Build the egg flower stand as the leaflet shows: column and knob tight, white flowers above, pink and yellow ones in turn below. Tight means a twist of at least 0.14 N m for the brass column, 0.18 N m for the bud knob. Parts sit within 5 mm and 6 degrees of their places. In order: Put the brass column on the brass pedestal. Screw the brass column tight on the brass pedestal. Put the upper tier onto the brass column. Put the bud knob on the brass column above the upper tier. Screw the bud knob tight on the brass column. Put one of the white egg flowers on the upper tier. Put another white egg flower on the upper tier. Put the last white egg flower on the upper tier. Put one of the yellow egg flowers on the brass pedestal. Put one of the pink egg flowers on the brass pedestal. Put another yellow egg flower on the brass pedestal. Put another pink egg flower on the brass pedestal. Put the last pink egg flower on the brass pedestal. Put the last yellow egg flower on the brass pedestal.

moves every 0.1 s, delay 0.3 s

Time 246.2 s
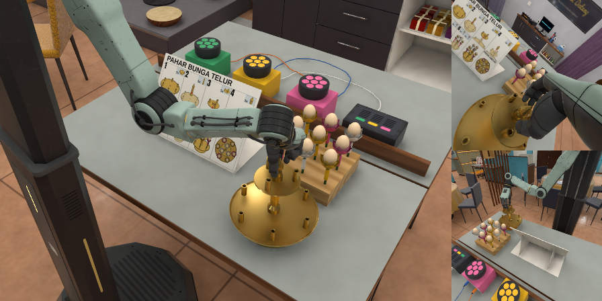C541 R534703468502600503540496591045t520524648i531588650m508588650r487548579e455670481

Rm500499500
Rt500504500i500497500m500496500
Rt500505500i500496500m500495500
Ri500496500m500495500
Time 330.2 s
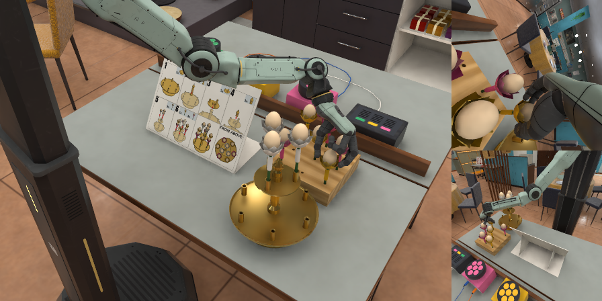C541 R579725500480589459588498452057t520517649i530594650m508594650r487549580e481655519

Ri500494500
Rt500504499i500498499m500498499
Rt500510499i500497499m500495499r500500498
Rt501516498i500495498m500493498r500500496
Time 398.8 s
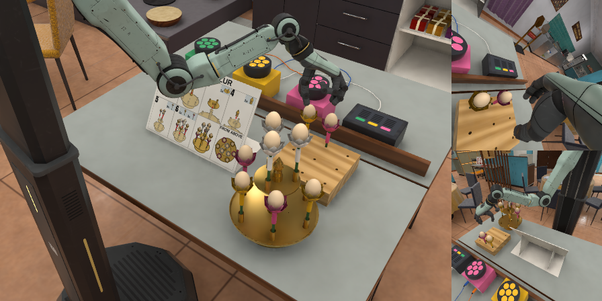C541 R574698536507597476599497516065t519514649i531598650m508598650r487549579e463669520

R516527512499493498500
R511525509499495499500
R505522505500497499500
R501519502
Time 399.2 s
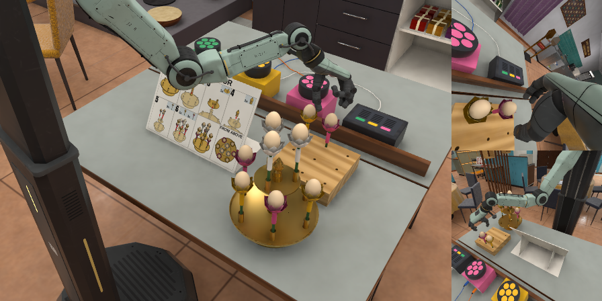C541 R584707542512595472595498532065t519514649i531598650m508599650r487549579e469664522

R499518500
R499517500
R499517500
R500515499
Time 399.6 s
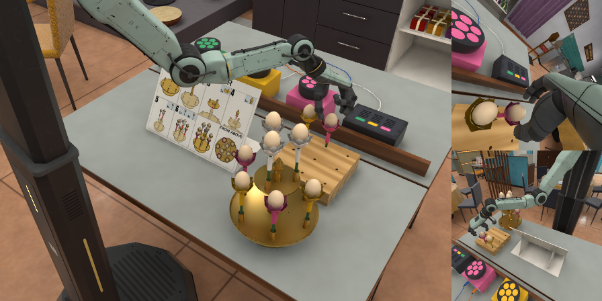C541 R586716544513595472593497536065t519514649i531598650m508598650r487549579e472662523

R501511499
R501508499
R500504499
hold
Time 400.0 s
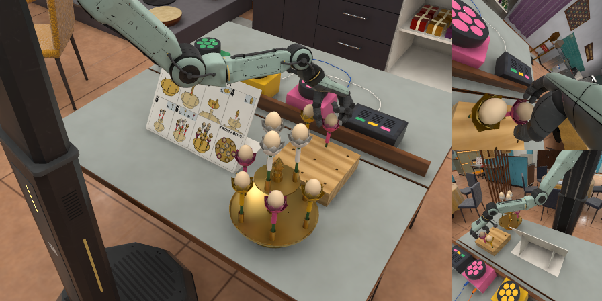C541 R586723543514595472593497536065t519514649i531598650m508598650r487549579e471662523

hold
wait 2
Rt500503500i500497500m500497500
R499499501t500505500i500495500m500495500
hold
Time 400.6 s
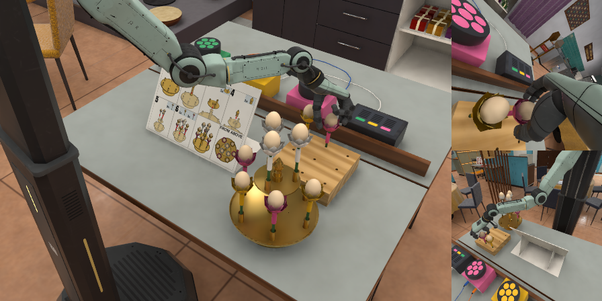C541 R586724543514595472593497536065t519514649i531598650m508599650r487549579e472662523

Rt500504500i500495500m500495500
Rt500504500i500494500m500495500
Rt500499500m501500500
Rt500502500i500499500m500499500
Rt501509499i499498499m500497499r500500498
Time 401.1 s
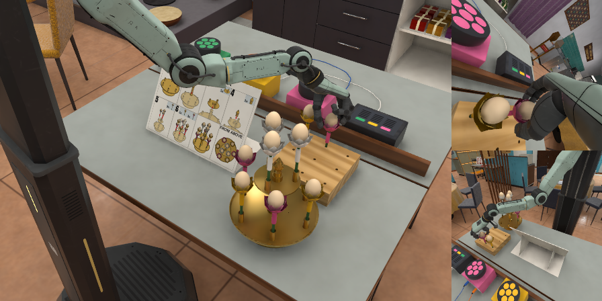C541 R586724544514595472593497536056t519518649i531593650m508594650r487549579e471662523

Rt501516498i499495499m499494499r500500496
Rt501516498i499493499m500493499
Rt501516498i499491499m500491498r500500497
Ri499490499r500500497
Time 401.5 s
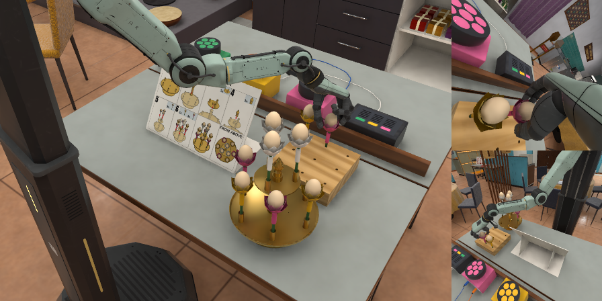C541 R586724543514595472593497536055t519518649i531591650m508592650r487549579e471662523

Rr500500497
Rr500501497
Rr500501497
hold
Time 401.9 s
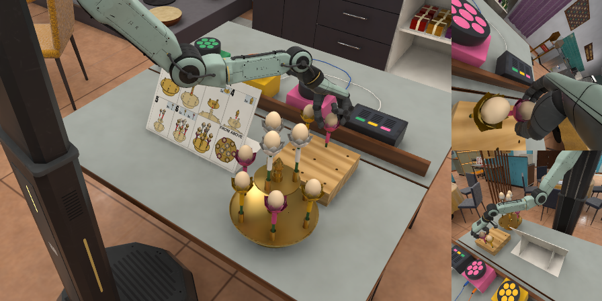C541 R586724543514595472593497536052t520520649i531590650m508592650r487549575e471662523

Rr500501497
hold
hold
R499497500t500516497r500501498
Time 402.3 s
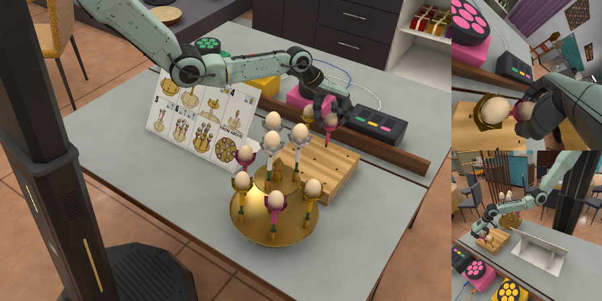C541 R586724544514595472593497536052t520520649i531590650m508591650r487550571e471662523

R499493500
R500489499
R500487499
R500486500
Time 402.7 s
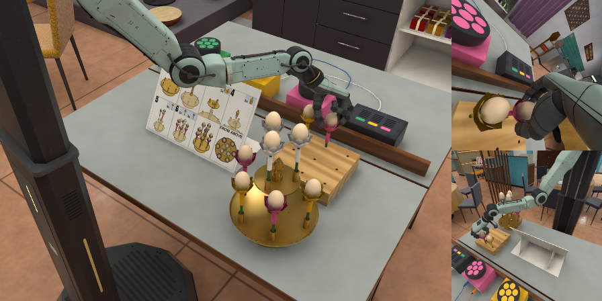C541 R586724543514595472593497536052t520520649i531590650m508591650r487551568e471662523

R500485501
R500485501
R500485501
R500485500
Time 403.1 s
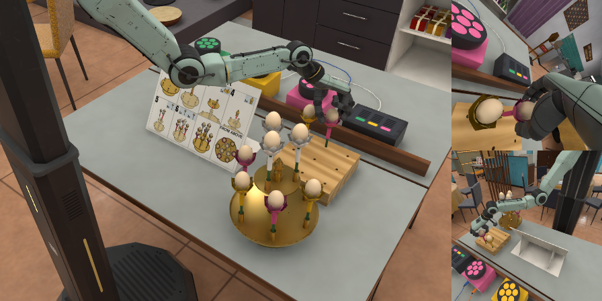C541 R586719543514595472593497536052t520520648i531590650m508591650r486552567e471663523

R500483499
R499477497
R499473494500501501500
R498477489500506501500
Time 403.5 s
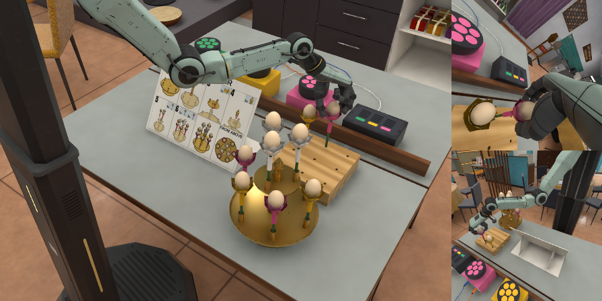C541 R586712544514595472593496536051t519520648i531590650m508591650r486552567e471662523

R497484485500511500500
R495490479499513500500
R493492473499513500500
R493493470500512500500
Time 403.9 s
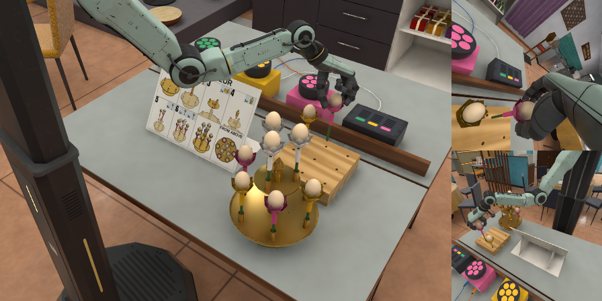C541 R585702541513595472595497532051t519520648i531590650m508591650r486552567e472662522

R493495469500511501500
R492497469499511501500
R492497470499511500500
R491499470499511500500
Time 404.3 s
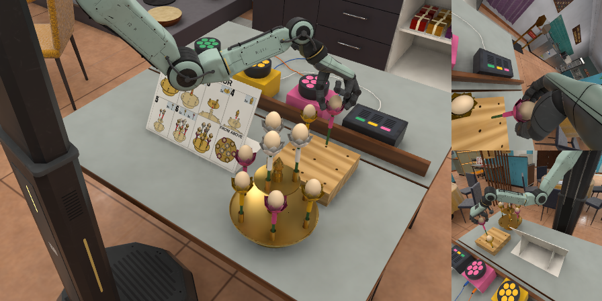C541 R583698530508595470599496514051t519520648i531590650m508591650r486552567e470664520

R490500471500511500500
R490500470500512500500
R490499471499513501500
R490499471499514501500t500515498
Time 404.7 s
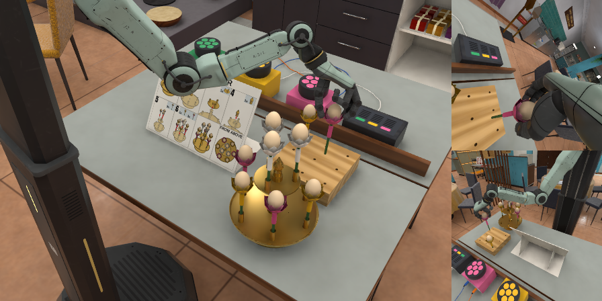C541 R579697517502595469600497497051t519520648i531590650m508591650r486552567e468665516

R489499472499514500500
R489500472499513500500
R488500471500513500500
R486501472500513500500
